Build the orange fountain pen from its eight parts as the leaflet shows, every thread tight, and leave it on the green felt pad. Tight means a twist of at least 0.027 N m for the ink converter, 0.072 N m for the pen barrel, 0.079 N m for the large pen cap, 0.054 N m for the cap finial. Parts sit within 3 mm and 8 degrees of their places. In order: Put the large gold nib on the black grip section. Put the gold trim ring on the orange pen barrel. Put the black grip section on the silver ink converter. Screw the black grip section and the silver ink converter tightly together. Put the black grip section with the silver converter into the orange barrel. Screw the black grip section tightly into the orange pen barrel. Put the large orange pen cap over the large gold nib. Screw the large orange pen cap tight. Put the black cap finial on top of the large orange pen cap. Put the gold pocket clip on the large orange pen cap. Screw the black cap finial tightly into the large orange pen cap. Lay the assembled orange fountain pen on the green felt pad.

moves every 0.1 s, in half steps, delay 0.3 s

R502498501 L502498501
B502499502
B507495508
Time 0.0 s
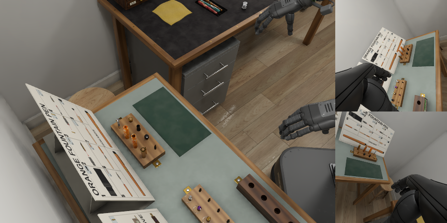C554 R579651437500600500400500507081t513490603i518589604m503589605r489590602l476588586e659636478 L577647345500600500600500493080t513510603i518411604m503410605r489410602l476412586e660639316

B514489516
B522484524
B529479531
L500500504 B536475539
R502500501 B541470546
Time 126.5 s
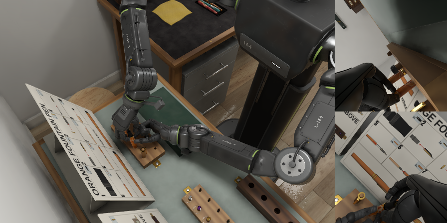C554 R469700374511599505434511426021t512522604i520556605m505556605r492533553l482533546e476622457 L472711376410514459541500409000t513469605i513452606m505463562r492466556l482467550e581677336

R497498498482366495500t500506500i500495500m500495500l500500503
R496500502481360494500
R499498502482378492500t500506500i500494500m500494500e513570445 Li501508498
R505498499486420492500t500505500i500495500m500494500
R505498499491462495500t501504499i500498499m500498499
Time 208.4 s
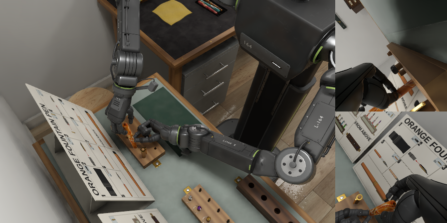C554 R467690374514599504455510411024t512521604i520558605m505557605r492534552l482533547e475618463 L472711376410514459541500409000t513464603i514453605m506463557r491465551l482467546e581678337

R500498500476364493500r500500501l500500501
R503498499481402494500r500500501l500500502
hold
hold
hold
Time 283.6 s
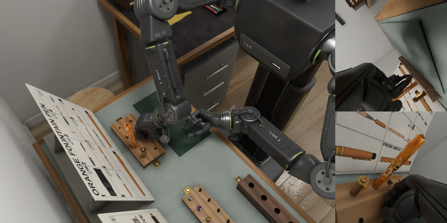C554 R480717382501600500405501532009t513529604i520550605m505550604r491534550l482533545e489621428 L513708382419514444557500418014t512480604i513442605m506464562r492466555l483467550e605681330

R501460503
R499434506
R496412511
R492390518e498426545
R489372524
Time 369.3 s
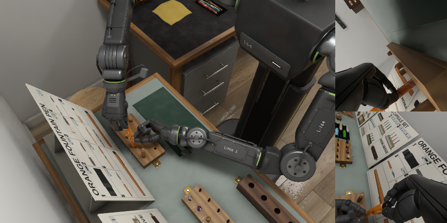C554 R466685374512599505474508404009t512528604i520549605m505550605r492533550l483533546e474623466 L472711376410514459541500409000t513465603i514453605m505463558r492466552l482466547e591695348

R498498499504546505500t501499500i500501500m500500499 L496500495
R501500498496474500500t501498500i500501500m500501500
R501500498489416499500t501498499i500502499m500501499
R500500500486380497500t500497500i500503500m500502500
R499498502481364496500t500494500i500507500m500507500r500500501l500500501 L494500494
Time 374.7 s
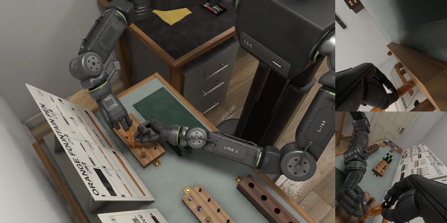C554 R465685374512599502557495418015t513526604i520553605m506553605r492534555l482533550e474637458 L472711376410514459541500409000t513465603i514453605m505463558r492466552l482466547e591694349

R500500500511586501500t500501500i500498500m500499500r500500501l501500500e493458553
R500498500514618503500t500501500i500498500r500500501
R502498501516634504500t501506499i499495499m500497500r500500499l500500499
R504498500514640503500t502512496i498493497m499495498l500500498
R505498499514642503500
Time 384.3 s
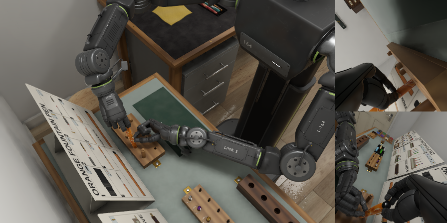C554 R465685374511599504546498411012t513527604i520552605m506551605r492534555l482533550e473635461 L472711376410515459541500409000t513465603i514453605m505463558r492466552l482466547e591695348

R500500500512584502500t501512495r500500497l501500498
R500500500516618504500t501513495i500494498m500494497l501500498e495434562
R502498501516634504500t501512496r500500498
R503498499514640503500m500494498r500500498l500500498e514388512
R504498498512642502500r500500498l500500498
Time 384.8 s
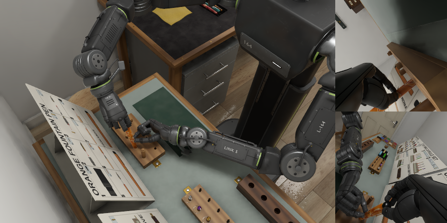C554 R465685374512599503542498409009t513529604i519551605m505551605r492534554l483533548e473635462 L472711376410514459541500409000t513465603i514453605m505463558r492466552l482466547e591695348

R504500498514642503500r500500498l500500498 L495500493
R501500498513640505500t501509497i499496499m500495498e526442439
R500498500510610506500t501503499i499498499m500498499r500501500l500500501
R498498499506566506500t501499500i500501500m500500499r500500501 L496500495
R498500499499494502500t501498500i500501500m500501500
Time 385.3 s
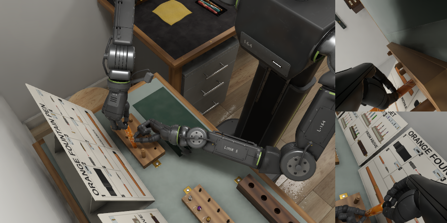C554 R466685374513599504453510412008t512529604i520550605m505551605r492534551l483533546e475616464 L472711376410514459541500409000t513465603i514453605m505463558r492466552l482466547e591694349

R500500500492430498500t501498500i500502500m500502500 L494500494
R502500501486386497500t500498500i500503500m500503500
R499498502481368496500t500495500i500505500m500506500r500500501
R497498501479360497500t500495500i500505500m500506500r500500502l500500501 L496500495
R496498500479356497500t500500501i499500501m501500501r500500504l500500504
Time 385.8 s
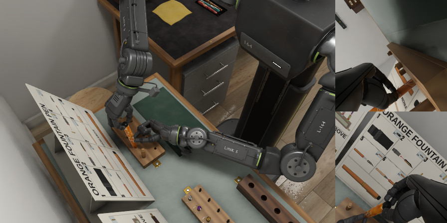C554 R466685374513599504427512432013t512527604i520551605m505552605r492534551l482533546e477614460 L472711376410515459541500409000t513465603i514452605m505463558r492466552l482466547e591695348

R497498498478352494500t500504501i499497501m501496501e494598471
R498498499476352493500
R501498498479386493500t500505500i500494500m500494500
Rt500502499i500497499m500498499
R505500499493472496500t501507498i500495498m499496498r500500499l500500499 L494500494
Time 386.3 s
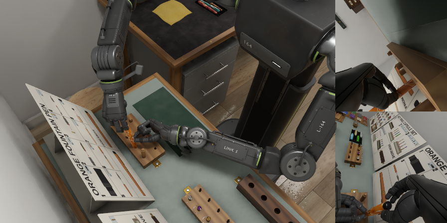C554 R465685375511599506510505401019t512524605i520555606m506556606r492533555l482533549e473630466 L472711376410515459541500409000t513465603i514452605m505463558r492466552l482466547e591695348

R503500499498496499500t501512496i499494498m499495498r500500498l500500498
R503500499506536501500t501514496i499494498m499494498r500500497l501500498e495482525 L496500495
R500500500512580502500m500495498l501500498
R500500500514616503500t502513496r500500498l501500498e494432563
R502498501514634503500i499494498r500500498l500500498
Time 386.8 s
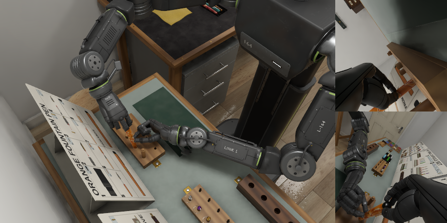C554 R466685374512599502556495417010t512528604i520550605m505551605r492534554l482533549e474638459 L472711376410514459541500409000t513465603i514453605m505463558r492466552l482466547e591694349

R503498499514640503500r500500498l500500498
R504498498515640502500e521390484
R504498498514642503500r500500498l500500498
R501498498514640503500t501511496i499495498
R498498499510614506500t501504499i500498500m500498500r500500499l500500499e529446436 L494500494
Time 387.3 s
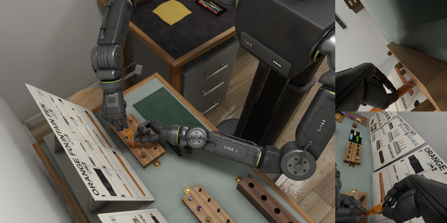C554 R465685375511599505490506401009t513529604i520550605m505550605r492533551l483533546e473625467 L472711376410514459541500409000t513465603i514453605m505463558r492466552l482466547e591694349

Rt500499500i500501500m500499500r500500501l500500501
R498498499499502502500t500498500m500501500
R500500500494436499500t501498500i500502500m500502500 L496500495
R499500502488390498500t501498500i500502500m500502500
R500498500483368497500t500495500i500505500m500505500
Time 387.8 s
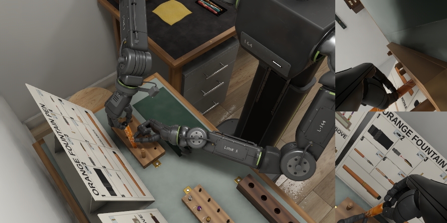C554 R466685374513599503421512440010t512528604i520551605m505551605r492533549l482533545e478611458 L472711376410514459541500409000t513465603i514453605m505463558r492466552l482466547e591694349

R497498501479360497500t500494500i500506500m500507499r500500502l500500501 L494500494
R496498500477356496500m500506500
R496498500477352496500m500502500l500500501 L497500494
R498500499476352493500r500500502l500500501
R503498499479380493500l500500501e507562435
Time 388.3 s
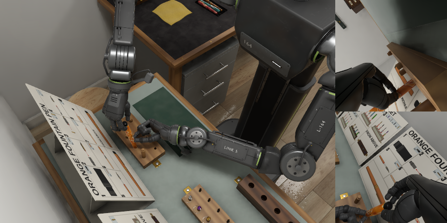C554 R466685374512599505470509405021t512523604i520556605m505556605r492533551l482533546e474620466 L472711376410515459541500409000t513465603i514453605m505463558r492466552l482466547e591695348

R505498499484424491500r499500503l500500503
R505498499491462495500
hold
hold
hold
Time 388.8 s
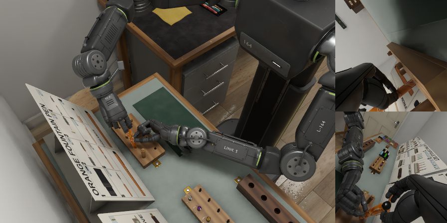C554 R465685374512599503553496415025t512520604i520558605m505559605r492533554l482533548e474636459 L472711376410515459541500409000t513465603i514452605m505463558r492466552l482466547e591694348

hold
R500498500498502499500t500501500i500499500
R499498502499504497500t500506500i500495500m500494500
Rt500509500m500490500
R499500502501504498500t500504500i500495500m500495500
R500500500500504500500t500504500i500495500m500495500
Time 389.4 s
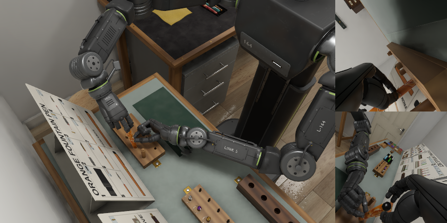C554 R465685374512599502558495419025t512521604i520558605m505559605r491533555l482533550e474637458 L472711376410514459541500409000t513465603i514452605m505463558r492466552l482466547e591694349

R500500500502512501500t500501500i499499500m500499500
R500500500506546501500t501505498i499498499m500497499r500501499l500500499
R500500500512586502500t501505498r500500497l500500498e492460558
R502500501517620503500t501505498l501500498
R503498499517636503500t500506498i500498499m500497498r500500498l501500498e504402541
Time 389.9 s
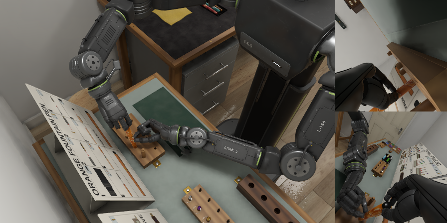C554 R465684374513599502555494417012t512527605i520551605m505551606r491533555l482533550e474637459 L472711376410514459541500409000t513465603i514452605m505463558r492466552l482466547e591694349

R504498500515640502500t500507498i499497499m500496498r500500498l501501498
R505498499515642502500t500508498i499496499r500500498 L495500493
R503498499515642502500t501509497m500496498r500500498l500500498e525416457
R501498498514638503500t501507498m500496499l500500499
R498498499511606504500t501502500i500499500m500498500r500500501
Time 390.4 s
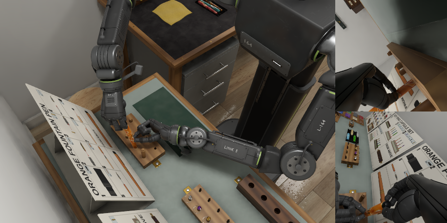C554 R465685375513599504487506401010t512528604i520551605m505550604r491534552l482533547e473624467 L472711376410514459541500409000t513464603i514452605m505463558r492466552l482466547e591694349

R499498497507560504500t500498500i500500499m500500499l500500501
R499498497497488501500t500498500i500501499m500501499 L496500495
R500500500491426500500t501498500i500502500m500502500e485528542
R499500502485384498500t501497500i500503500m500503500
R499498502480366498500t500496500i500504500m500504500 L494500494
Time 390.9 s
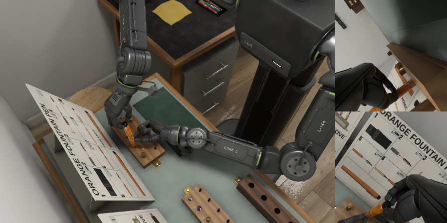C554 R465685375514599502421512441011t512528604i520552605m505551605r492533552l482534546e477612459 L472711376410514460541500409000t513464603i514452605m505463558r492466552l482466547e591694349

R497498501478358499500t500497500i500503500m500504500
R496498500476354498500t500501501i500500501m500499501r500500503l500499504
R497498498474352497500t501504501i500494501m500497501 L497500494
R499498497473354494500e504586433
R504498498479390493500t500505500m500495500
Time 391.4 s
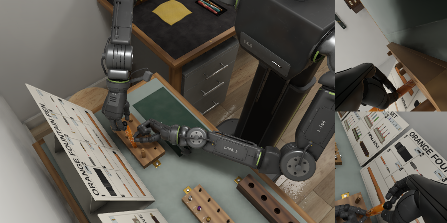C554 R466685375514599505473508404020t512524604i520556604m505556604r492533552l482534547e474622467 L472711376410515459541500409000t513464603i514452605m505463558r492466552l482466547e591694348

Rt500502499i500499499m500498499 L495500493
R504498500493476496500t500507498i499497499m500497499r500501499l501500499
R503498499498500499500t501512496i499495498m500496498r500500497l501500498 L496500495
R500498500506540501500t501509497i499497499m500497498
R500500500512582502500i500496499m500496499r500500498l501500498
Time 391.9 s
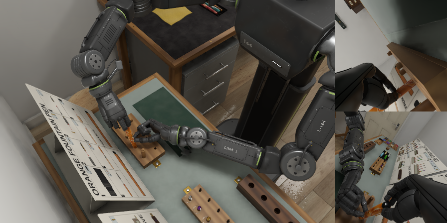C554 R465685374513599502553495416012t513527605i520551605m505551605r492533555l482533550e474637459 L472711376410515460541500409000t513464603i514452605m505463558r492466552l482466547e591694349

R502498501517618503500r500500498l501500498e495434562
R503498499517634503500t501509497i499495498m500495498r500500498
R503498499515640502500t501511497r500500498l500500498
R504498498515642502500t501512496i499494498m499495497r500500498l500500498
R504498498515642502500i499495499m499495498r500500498e524412458
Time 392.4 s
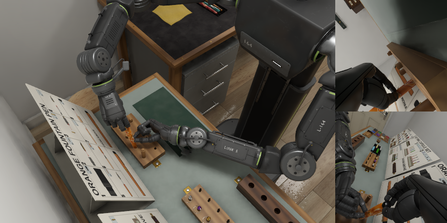C554 R465685375512599503526500403010t513529604i520551605m505551605r492534552l483533548e473633465 L472711376410514459541500409000t513464603i514452605m505463558r492466552l482466547e591694349

R501498498515640502500t501510497i499496499m500496498
R498498499511610504500t501503499i499498499m500498499r500501500
R498498499507566504500t501499500i500500499m501500500r500500501l500500501
R500498500499496502500t501498500i500501500m500501500 L494500494
R500500500491430500500t501498500i500502500m500502500
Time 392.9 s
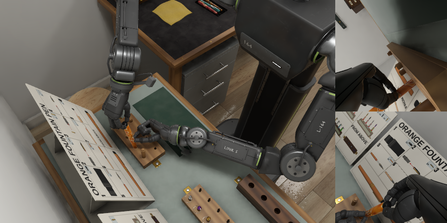C554 R466685375515599503438512422009t512529604i520551605m505551605r492533549l482533545e476615463 L472711376410514459541500409000t513464603i514452605m505463558r492466552l482466547e591695348

R502500501485386498500t500498500i500503500m500502500 L496500495
R499500502480366498500t500495500i500506500m500506500r500500501
R497498501478360499500t500495500m500506500r500500503l500500501
R496498500476356498500t500501500i500500501m500502500r500500505l500500504
R497498498475352495500t500505500i500496500m500501500e494600471 L495500493
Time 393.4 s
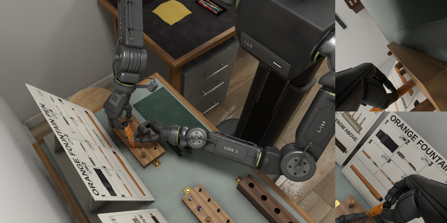C554 R466685375514599503439512421015t513526604i520553605m505553605r492533550l482533546e476616464 L472711376410515459541500409000t513464603i514452605m505463558r492466552l482466547e591695348

R498498499473352494500t500505500i500495500
R504498498478386494500t500504500i500495500m500501500 L497500494
R504500498t500503500i500496500
R504500498493472496500t500500501i500499500
R503500499499498497500t500504498i499499499m500497499r500501499
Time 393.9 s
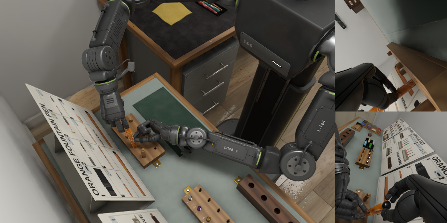C554 R465685375512599504530501405017t513526604i520553605m505558605r492533555l482533550e473634464 L472711376410515459541500409000t513464603i514452605m505463558r492466552l482466547e591694349

R502500501505536499500t501508497i499497499m500495499r500500498l501500498e494486527
R500500500512580502500t500504498i500499499m500497499r500500497
R500500500517614503500t500504499i500497499m500498500e494434563
R502498501517632503500t501504499i499496499r500500498l500500498
R503498499515640502500t501506499m500498500r500500498l500500498
